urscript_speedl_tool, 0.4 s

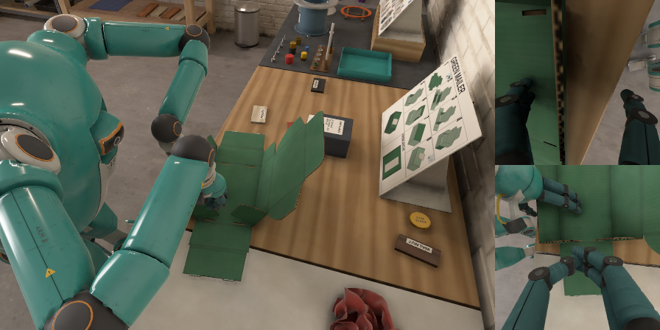R -78 622 519, 5 94 34, 99 0 -13, 0, tips 0 0 142, 12 -1 145, -12 -1 144. L -126 747 653, 27 96 -4, -95 27 14, 126, tips 0 75 145, 12 -74 146, -12 -74 146. Base. Camera 742, 1 70 72, 100 -1 0

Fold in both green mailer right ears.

speedl(in_tool([0.000, 0.000, 0.000, 0.00, 0.00, 0.00]), a=5) # right
rq_move(254) # right
set_thumb([0.000, 0.000, 0.000]) # right
set_index([0.000, 0.000, 0.000]) # right
set_middle([0.000, 0.000, 0.000]) # right
speedl(in_tool([-0.002, -0.023, -0.076, 0.00, 0.00, 0.00]), a=5) # left
rq_move(14) # left
set_thumb([0.000, -0.014, -0.001]) # left
set_index([0.000, 0.000, -0.005]) # left
set_middle([0.000, 0.001, -0.006]) # left
set_base([0.000, 0.000, 0.000])
